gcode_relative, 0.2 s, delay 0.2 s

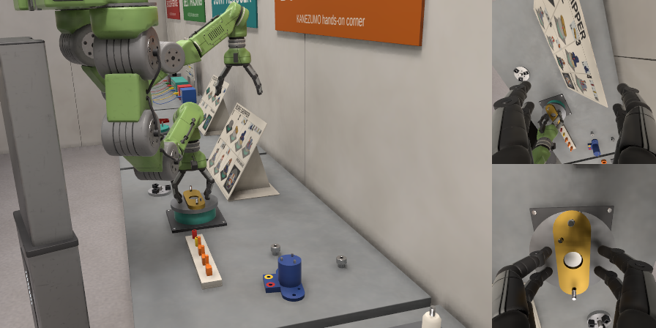R 341 130 81, 0 1 -100, -97 25 1, 70, tips 18 -41 146, 18 44 146, -18 41 146, -18 -44 147. L 610 297 363, 0 0 -100, 81 -59 0, 126, tips 18 74 147, 18 -74 147, -18 -74 147, -18 74 147. Base. Camera -229 -1253 645, 46 84 -30, 87 -49 -3

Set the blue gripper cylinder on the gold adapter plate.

T1 G91 G1 X-0.4 Y0.0 Z4.9 A0.0 B0.0 C0.0 S66.8
